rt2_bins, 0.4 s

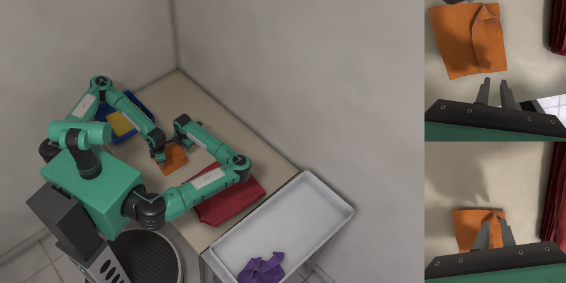R 541 -52 89, 0 0 -100, -26 -96 -1, 22. L 409 5 82, 0 0 -100, -66 -75 0, 21. Base. Camera -300 -748 1543, 52 33 -79, 53 -85 0

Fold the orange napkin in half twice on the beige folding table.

0 128 128 129 128 128 128 204 128 128 130 128 128 128 207 128 128 128
